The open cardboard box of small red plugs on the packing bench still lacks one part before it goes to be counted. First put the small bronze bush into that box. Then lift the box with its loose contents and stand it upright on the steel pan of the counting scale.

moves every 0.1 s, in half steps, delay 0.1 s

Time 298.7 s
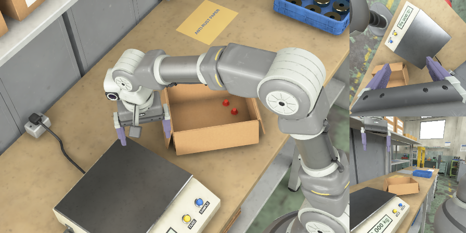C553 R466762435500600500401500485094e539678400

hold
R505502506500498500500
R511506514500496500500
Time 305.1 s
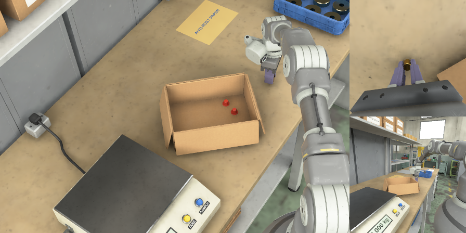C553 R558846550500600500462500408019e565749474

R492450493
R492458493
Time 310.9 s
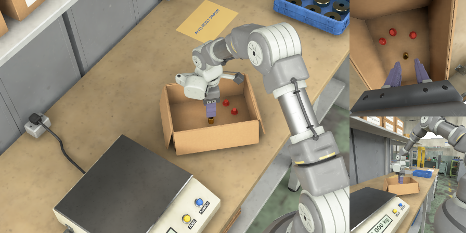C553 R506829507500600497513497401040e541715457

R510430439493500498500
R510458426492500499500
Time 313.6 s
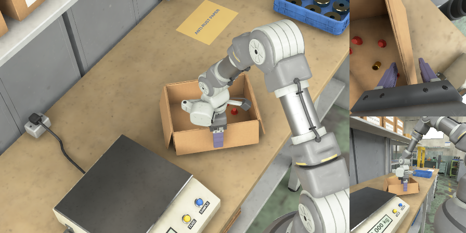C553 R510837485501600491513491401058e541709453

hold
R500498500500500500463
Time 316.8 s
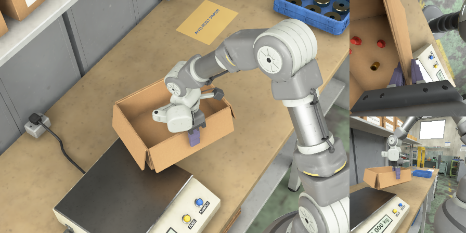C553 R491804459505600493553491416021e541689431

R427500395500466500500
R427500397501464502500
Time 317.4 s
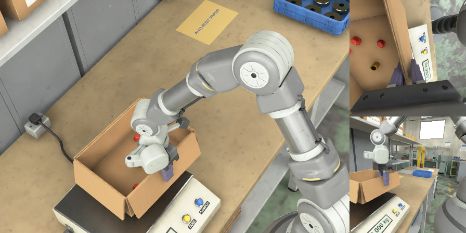C553 R472805433508600494576491436021e530690424

R457520442
R471528460
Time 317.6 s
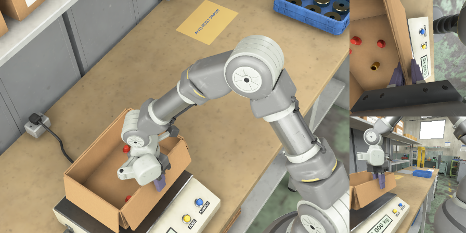C553 R467807427509599495580490441021e526691423

R482532474
R492530486
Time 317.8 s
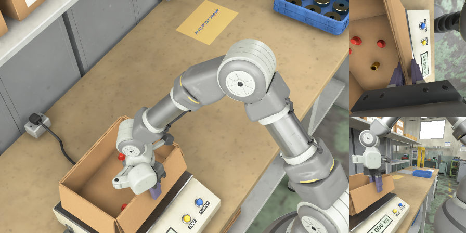C553 R465809423509599495580490441021e522693422

R498524494
R500514497
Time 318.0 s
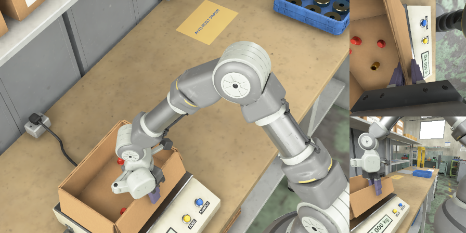C553 R464812422509599495580490441021e520694422

R500506500
hold
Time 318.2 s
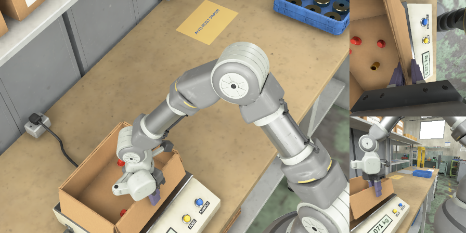C553 R464813422508600495580491441021e519695423

hold
R501500502500500500531
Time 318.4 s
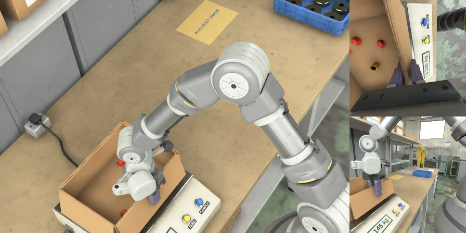C553 R464814422508600495580491441021e519695423

hold
hold
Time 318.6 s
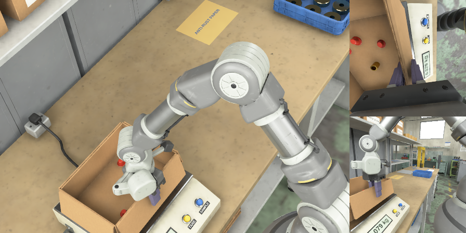C553 R464814422508600494580491441021e519695423

hold
hold
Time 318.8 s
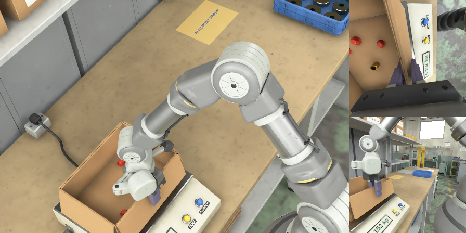C553 R464814422508600494580491441028e519695423

hold
hold
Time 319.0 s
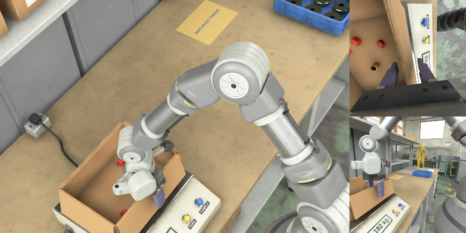C553 R464814422508600494580491441052e519695423

hold
R499494498
R499484498
R497462500e513482484
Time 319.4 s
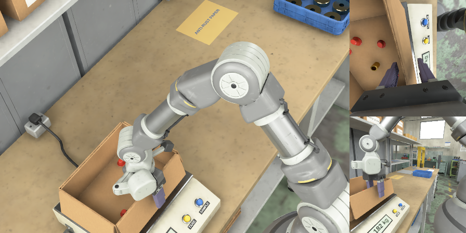C553 R464813422508600495580491441052e519695423

R495438504
R495416504
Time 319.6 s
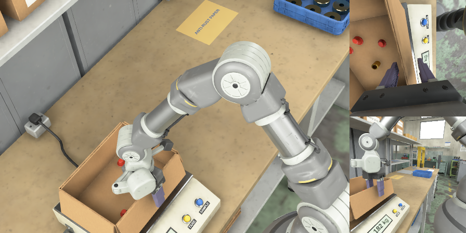C553 R464811422508600495580491441052e520694422

R498402501
R507398499
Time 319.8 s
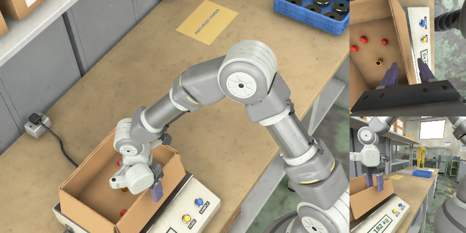C553 R463804423507600495580491441052e523691420

R516398495
R521412494
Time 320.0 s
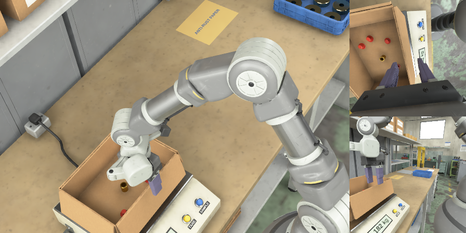C553 R464795423507600495580491441052e528687417

R517434492
R511460494
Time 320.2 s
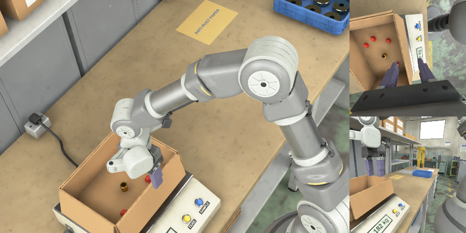C553 R465787422507600495580491441052e532684414

hold
hold
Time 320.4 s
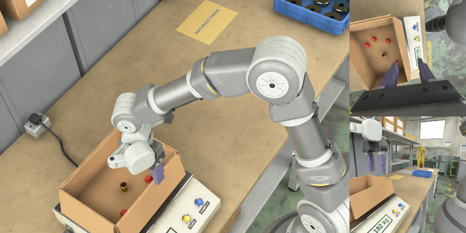C553 R466783422507600495580491441052e535682412

R502498499
hold
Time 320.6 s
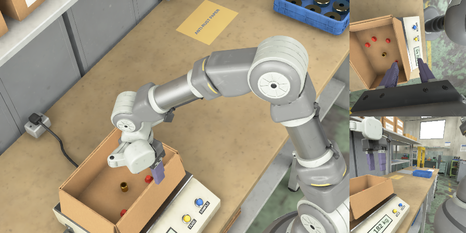C553 R467782422507600495580491441052e535682412

hold
hold
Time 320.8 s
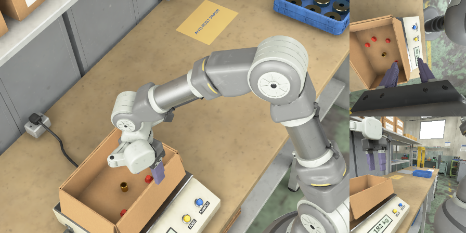C553 R467782421508600495580491441052e535682412

hold
hold
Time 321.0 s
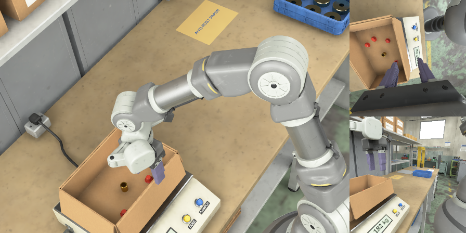C553 R467782421508600495580491441052e535682412

hold
hold
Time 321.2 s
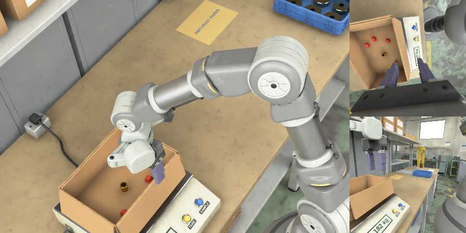C553 R467782421508600495580491441052e535682412

done
